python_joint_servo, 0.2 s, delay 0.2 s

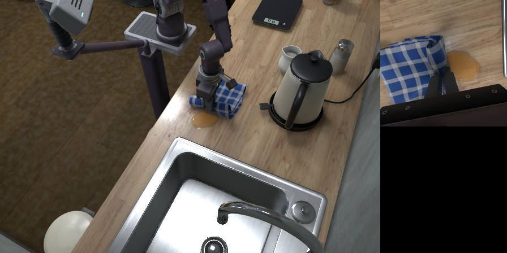R joints 32 33 -2 115 3 32 -36, 381 -232 937, 0 1 -100, 0 -100 -1, 10. Camera 645 -819 1807, -28 46 -84, 89 44 -5
arm.servo_j([0.561, 0.583, -0.033, 2.008, 0.052, 0.555, -0.635])
arm.gripper.move(0.010)

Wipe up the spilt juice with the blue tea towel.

arm.servo_j([0.657, 0.650, -0.021, 1.900, 0.028, 0.593, -0.698])
arm.gripper.move(0.005)
